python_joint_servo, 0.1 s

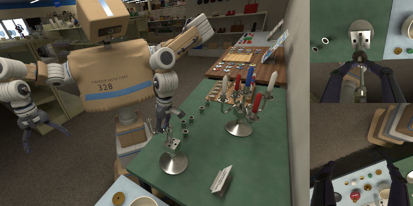R joints 141 51 -123 135 -75 26 64, 289 -323 234, 0 0 -100, -25 97 0, 126, tips 0 -74 146, 0 74 147. L joints 120 18 -116 102 -63 31 -55, 364 144 196, -13 -10 -99, 64 -76 -1, 4, tips 0 10 146, 0 -11 146. Torso joints 480. Base. Camera 841 30 637, -83 17 -53, 27 96 -12
right.servo_j([2.468, 0.897, -2.153, 2.351, -1.305, 0.454, 1.113])
right.gripper.move(0.126)
right.move_thumb(0.000, -0.074, 0.146)
right.move_index(0.000, 0.074, 0.147)
left.servo_j([2.096, 0.310, -2.024, 1.772, -1.100, 0.547, -0.967])
left.gripper.move(0.004)
left.move_thumb(0.000, 0.010, 0.146)
left.move_index(0.000, -0.011, 0.146)
torso.move(0.480)
base.move(0.000, 0.000, 0.000)

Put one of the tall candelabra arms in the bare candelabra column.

left.servo_j([2.092, 0.308, -2.026, 1.767, -1.097, 0.545, -0.970])
left.gripper.move(0.000)
left.move_thumb(0.000, -0.021, 0.126)
left.move_index(0.000, 0.032, 0.111)
